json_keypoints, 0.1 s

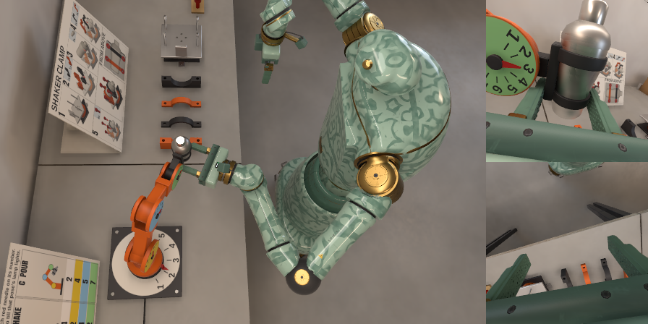R 380 -158 240, 0 0 -100, 0 100 0, 110. L 612 148 207, 95 -32 -1, -32 -94 8, 56. Base. Camera 539 643 1310, -8 -40 -91, -99 -2 10
{"right": {"points": [380.1, -158.6, 360.3, 380.1, -223.4, 240.2, 380.1, -93.4, 240.4]}, "left": {"points": [497.9, 186.9, 208.4, 599.5, 112.7, 210.6, 623.6, 184.2, 204.3]}, "base": [0.0, 0.0, 0.000]}

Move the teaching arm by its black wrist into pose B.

{"right": {"points": [380.8, -156.4, 360.2, 380.7, -221.4, 240.2, 380.6, -91.4, 240.2]}, "left": {"points": [540.6, 176.8, 242.0, 654.5, 129.2, 246.9, 663.6, 185.9, 236.7]}, "base": [0.0, 0.2, 0.001]}
